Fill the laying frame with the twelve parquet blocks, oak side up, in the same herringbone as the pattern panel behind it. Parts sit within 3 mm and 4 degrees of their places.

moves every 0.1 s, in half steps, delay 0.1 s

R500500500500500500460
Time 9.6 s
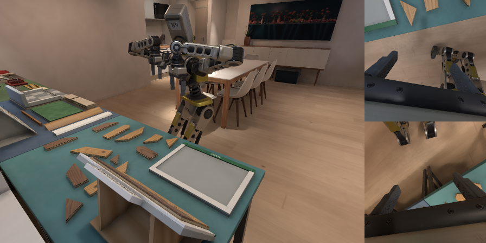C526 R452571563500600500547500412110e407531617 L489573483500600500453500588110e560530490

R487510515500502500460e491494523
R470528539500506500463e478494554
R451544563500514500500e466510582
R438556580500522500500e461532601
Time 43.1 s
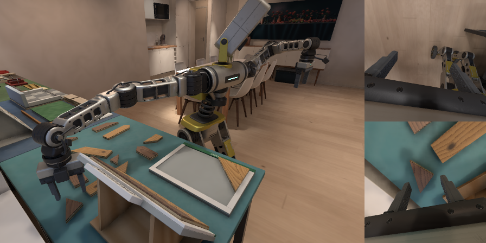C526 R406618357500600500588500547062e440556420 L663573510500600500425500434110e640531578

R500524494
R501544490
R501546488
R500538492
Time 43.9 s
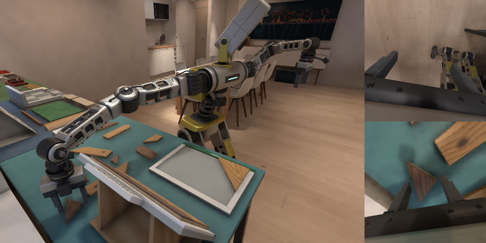C526 R406630355500600500588500547062e443559415 L663573510500600500425500434110e640531578

hold
hold
R500500500500500500482
hold
hold
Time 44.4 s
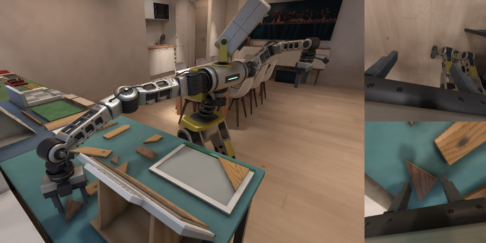C526 R406630355500600500588500547057e443559415 L663573510500600500425500434110e640531578

hold
R500496500
R499478502
R499456504
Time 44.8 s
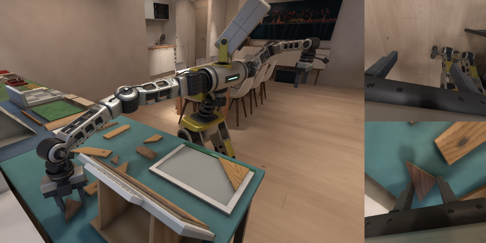C526 R406629355500600500588500547048e443559415 L663573510500600500425500434110e640531578

R502422509500490500500e481488530
R506396514500478500500e476486539
R513390529500456500500
R520400545502436501500
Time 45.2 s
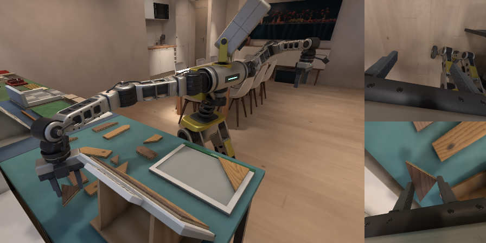C526 R407611357500600499582500557048e439556421 L663573510500600500425500434110e640531578

R528424562502424501500
R532450576500420500500e470496589
R541476582501418498500
R550494581501418498500
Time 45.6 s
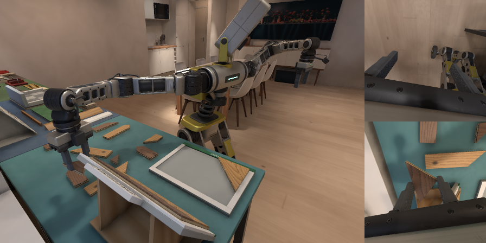C526 R413597371499600499541501591048e433552437 L663573511500600500425500434110e640531578

R563502572502418499500
R574502561502418499500e496510563
R587504544502418499500e498514545
R596506527503418497500e499510525
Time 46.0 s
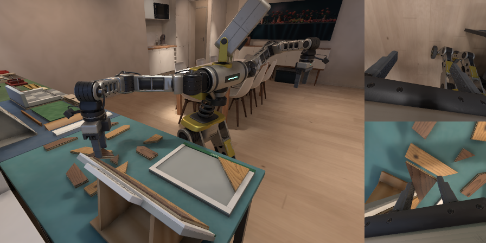C526 R426596385499600499483500598048e431553455 L663573510500600500425500434110e640531578

R601506512503418497500e500504506
R601506502501418498500e500506485
R602504494501418498500e499500473
R599500487501420498500e501492461
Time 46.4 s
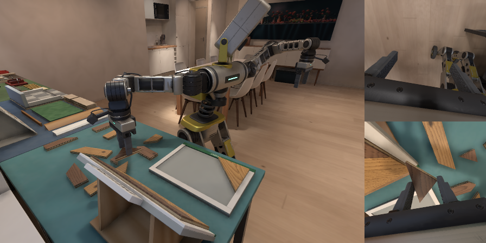C526 R447597387499600500430500571048e431555457 L663573510500600500425500434110e640531578

R595500479501420498500e503492447
R593504474501420498500e505498437
R593506474500420500500e510500430
R594506475500420500500e516500423
